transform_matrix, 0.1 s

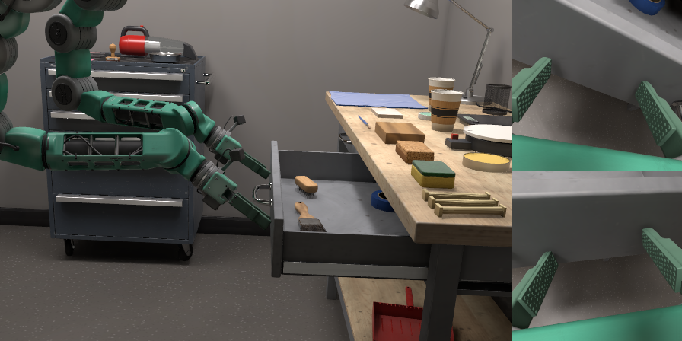R 458 -232 48, 82 -17 -54, -1 -96 29, 104. L 453 124 56, 84 0 -54, 9 -99 15, 104. Base. Camera 443 -1381 484, -1 96 -27, 100 2 4
right matrix: 0.571 -0.009 0.821 0.458 0.232 -0.957 -0.172 -0.232 0.787 0.289 -0.544 0.048; gripper: 0.104
left matrix: 0.535 0.092 0.840 0.453 0.172 -0.985 -0.002 0.124 0.827 0.146 -0.542 0.056; gripper: 0.104
base: 0.000 0.000 0.000

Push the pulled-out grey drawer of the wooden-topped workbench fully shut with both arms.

right matrix: 0.553 -0.023 0.833 0.503 0.231 -0.956 -0.180 -0.233 0.801 0.292 -0.523 0.049
left matrix: 0.513 0.086 0.854 0.499 0.171 -0.985 -0.003 0.123 0.841 0.147 -0.520 0.057
